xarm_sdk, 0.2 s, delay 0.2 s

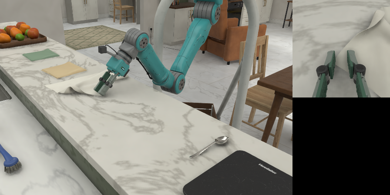R 952 -436 1070, 48 -53 -70, -74 -67 0, 22. Camera 1837 -177 1479, -89 -9 -44, -10 100 0
arm.set_servo_cartesian([951.9, -436.1, 1069.9, 179.9, -45.5, -47.7])
arm.set_gripper_position(195)

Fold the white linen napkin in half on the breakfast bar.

arm.set_servo_cartesian([945.9, -442.0, 1065.4, 179.9, -44.9, -47.8])
arm.set_gripper_position(58)
